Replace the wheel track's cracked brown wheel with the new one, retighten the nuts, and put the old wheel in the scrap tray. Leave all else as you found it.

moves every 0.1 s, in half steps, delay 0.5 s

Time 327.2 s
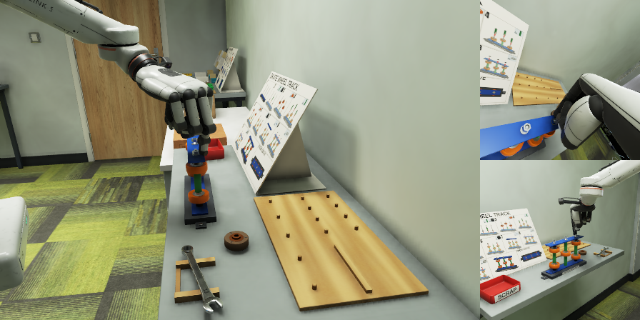C521 R480557424522597486582474449000t530562614i524568677m508562606r486557594l469555585e356462394

R477500487
R479498476
R472500474
R471498479i501494498
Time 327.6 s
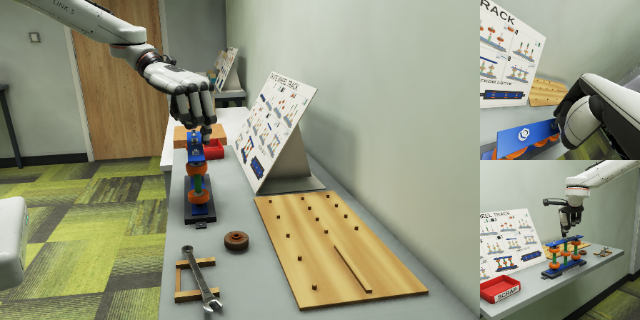C521 R478556442522596486582474449000t530562614i524568677m508562606r486557594l469555585e363463401

R497498480i501493498
R529498482i501494498
R541500511i500499500
R532500541i500501501
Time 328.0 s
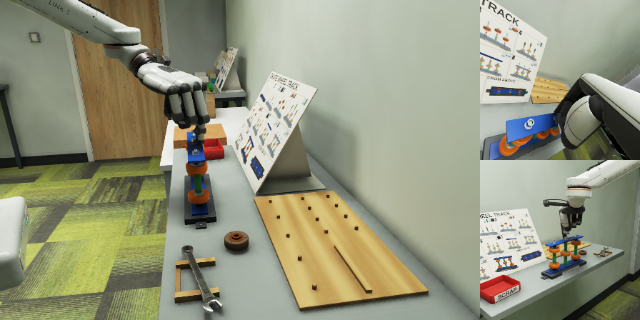C521 R473557442522596486582474449000t530562614i524573678m508562606r486557594l469555585e360462399

R503500536499500498500i500502501
R480498510
R476496488
R480498478i500498499
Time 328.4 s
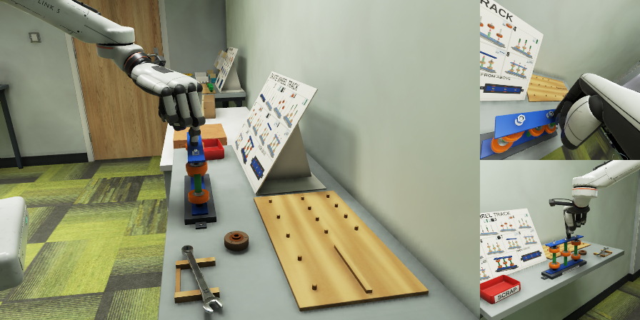C521 R473557438522597487582474449000t530562614i525566676m508562606r486557594l469555585e358462397

R473500475i500497499
R470500478i500497499
R498498478i501491497
R531498481i501495499
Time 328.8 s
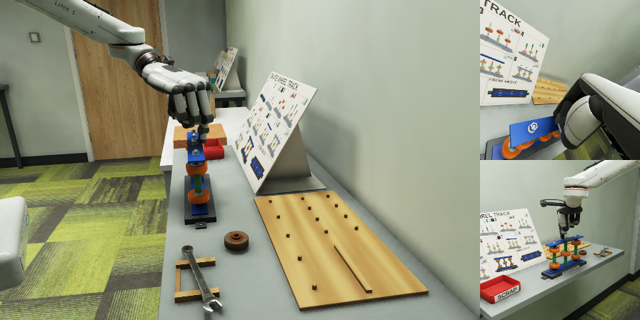C521 R475556444522596486582474449000t530562614i525570678m508562606r486557594l469555585e361463400

R540500512
R529500543i500501501
R504500538
R482498509
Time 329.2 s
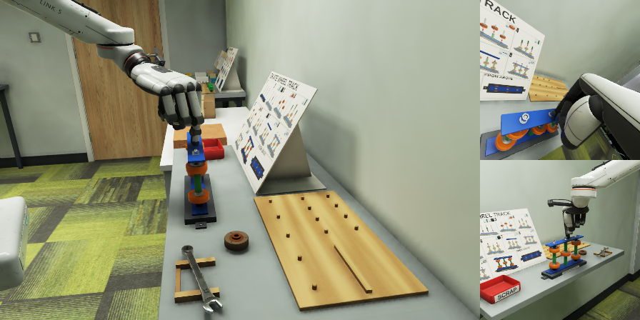C521 R470557439523596486582474449000t530562614i524570678m508562606r486557594l469555585e357462396

R476498486
R479498476
R473500478i500495499
R470500481i501493498
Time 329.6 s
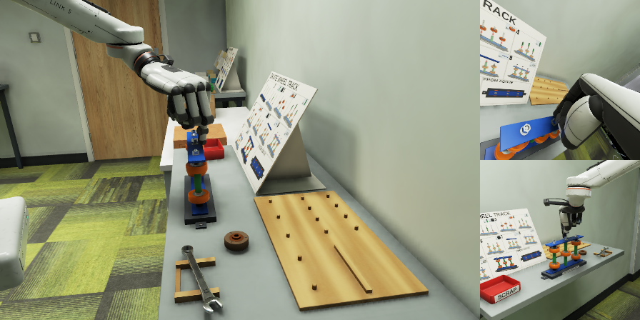C521 R477557443522597486582474449000t530562614i525567676m508562606r486557594l469555585e362463401

R498498478
R531498481i501496499
R540500512
R530500542i499501500
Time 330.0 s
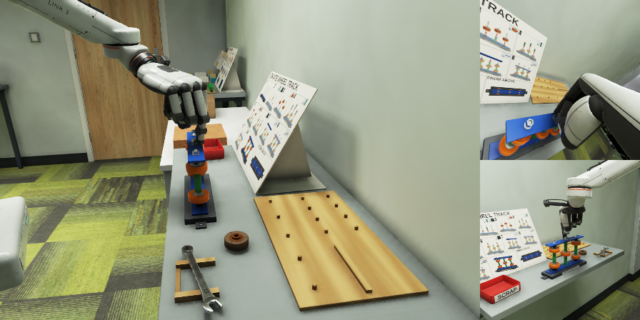C521 R473557442523596486582473449000t530562614i524572678m508562606r486557594l469555585e360462399

R506500536i499501500
R482498509
R476496488
R477498477
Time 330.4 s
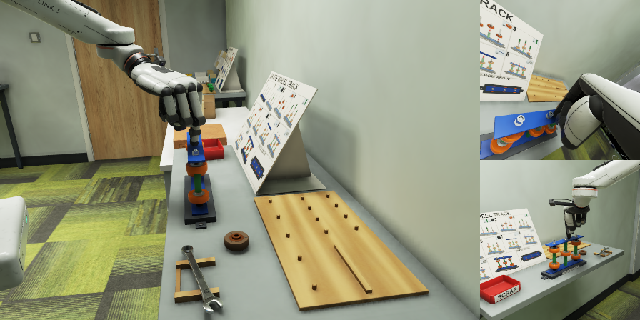C521 R473557438522597486582474449000t530562614i525566676m508562606r486557594l469555585e358462397

R470500475i500501500
R466500479i500499500
R495498481
R528498478i500499500
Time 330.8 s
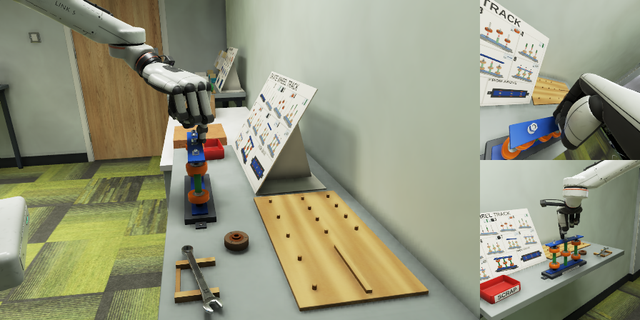C521 R475557444522597486582474449000t530562614i525566676m508562606r486557594l469555585e362463401

R526500482
R509500493
hold
hold
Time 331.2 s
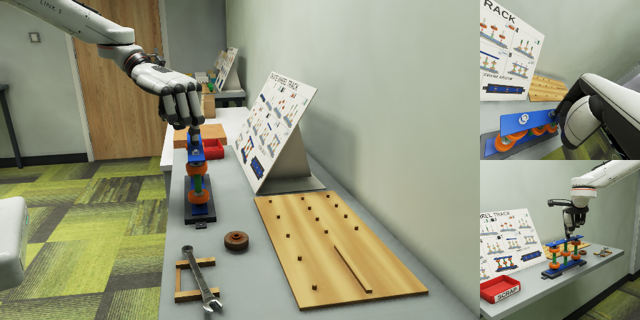C521 R470557439523596486582474449000t530562614i524568677m508562606r486557594l469555585e357462396

R513498526
R521498550
R505500539
R482500509
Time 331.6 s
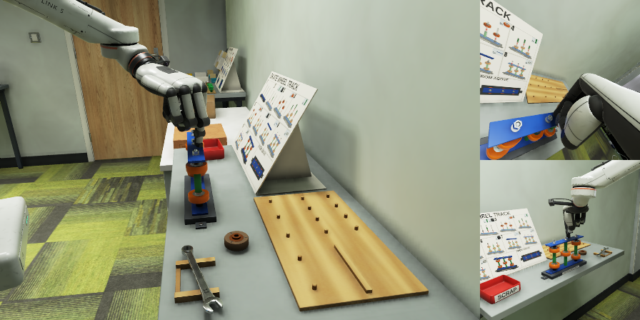C521 R474557437522597486582474449000t530562614i524568677m508562606r486557594l469555585e358462397

R476498488
R480498478
R473500475
R471498479i501496499
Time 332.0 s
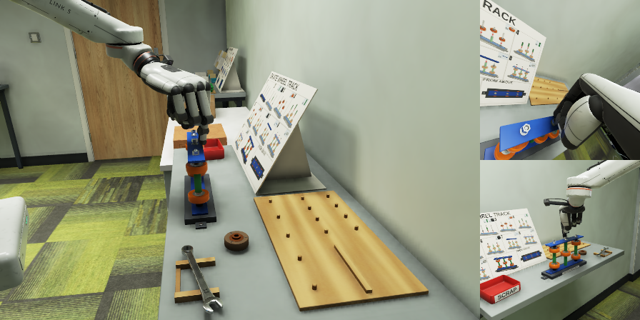C521 R477557444522597486582474449000t530562614i524568677m508562606r486557594l469555585e363463401

R497498480
R529500482i501494498
R540500509i500498499
R530498542
